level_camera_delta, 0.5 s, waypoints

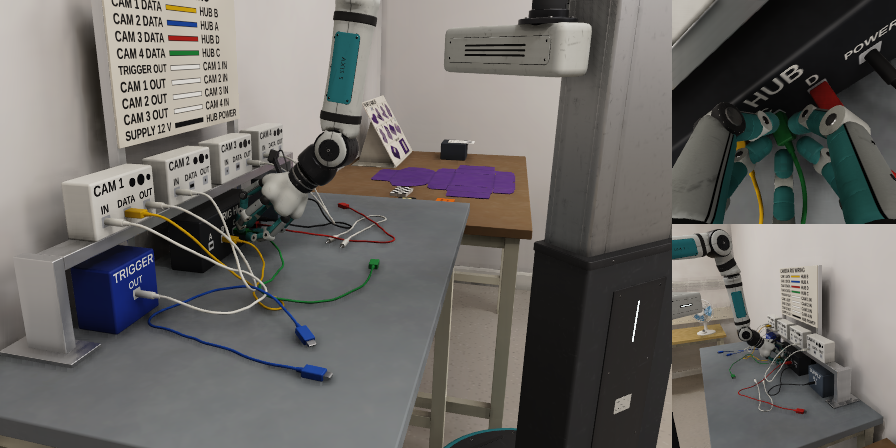R -178 345 1132, -71 67 21, 64 74 -20, 25, tips 0 -21 146, 19 -6 146, 12 16 146, -12 16 146, -18 -6 146. Base. Camera 401, 0 29 96, 100 0 0

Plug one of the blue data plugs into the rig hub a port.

R503500499500500500511t500495500i506498500m504505500r497505500l493498500 B500500500
